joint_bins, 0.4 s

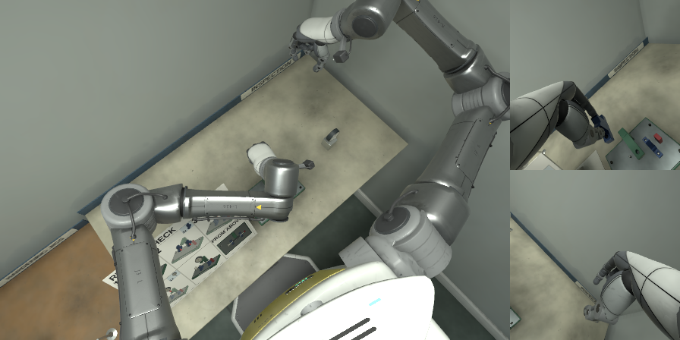R joints 27 81 -1 105 -96 79 -172, 547 -404 472, 0 0 -100, 96 29 0, 29, tips 13 19 133, 16 82 135, 7 47 80, -11 43 71. L joints 79 7 -92 114 38 -98 118, 445 -197 253, 0 -1 -100, -99 13 -1, 9, tips 15 -32 134, 17 -65 135, 7 -49 67, -11 -46 60. Torso joints 930. Base. Camera 197 -1 1118, 28 -18 -94, -59 -81 -2

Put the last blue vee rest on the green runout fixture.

127 128 128 128 128 128 128 71 128 128 128 128 128 128 128 128 128 128 128 128 128 115 104 134 137 112 186 0 128 128 128 128 128 128 128 128 128 128 128 128 129 128 128 128
